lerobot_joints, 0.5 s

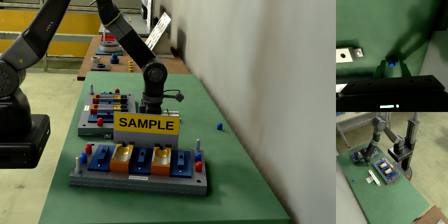R joints -2 45 94 0 41 2, 531 -50 881, 0 0 -100, 0 -100 0, 37. Torso joints 487. Base. Camera 423 -1146 1412, 13 92 -37, 99 -12 6
{"j1.pos": -1.8, "j2.pos": 44.7, "j3.pos": 93.8, "j4.pos": 0.1, "j5.pos": 41.4, "j6.pos": 1.6, "grip.pos": 34, "t1.pos": 487.3, "forward.pos": 0.0, "left.pos": 0.0, "turn_left.pos": 0.0}

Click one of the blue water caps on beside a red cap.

{"j1.pos": -2.0, "j2.pos": 44.6, "j3.pos": 94.2, "j4.pos": -0.3, "j5.pos": 40.9, "j6.pos": 2.1, "grip.pos": 0, "t1.pos": 487.3, "forward.pos": -0.1, "left.pos": 0.0, "turn_left.pos": 0.0}
